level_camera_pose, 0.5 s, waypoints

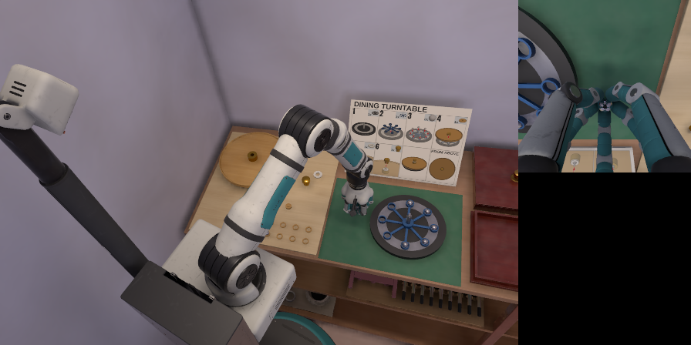R 143 1273 804, 0 100 0, -33 0 94, 16, tips 0 -15 146, 15 -5 146, 9 14 146, -10 13 146, -14 -5 146. Base. Camera 1352, -13 78 62, 99 17 0
R536818451500600500467500594016t500500500i500500500m500500500r500500500l500500500 B500500500

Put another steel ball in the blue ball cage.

R564821456500600500467500595001t500505498i493502497m495493496r504495497l507502497
